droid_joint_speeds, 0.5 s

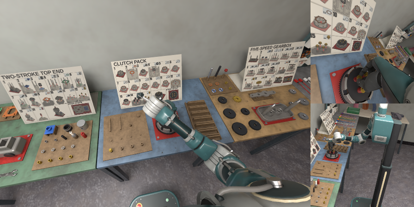R joints 21 21 -38 105 -9 -107 83, 503 -144 904, 0 0 -100, 62 -79 0, 1, tips 16 35 124, 16 58 125, 6 44 65, -10 42 58, -22 41 53. Torso joints 813. Base. Head -11 53. Camera 126 -17 1526, 59 -11 -80, -19 -98 0

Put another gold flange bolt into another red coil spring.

[-0.04, 0.60, -0.09, 0.26, 0.72, 1.01, -0.99, 0.93, -0.001, -0.015, 0.003, -0.001, 0.015, 0.003, 0.000, 0.000, 0.000, 0.000, 0.000, 0.000, 0.000, 0.000, 0.000, 0.001, 0.000, 0.000, 0.000, 0.00, 0.00]
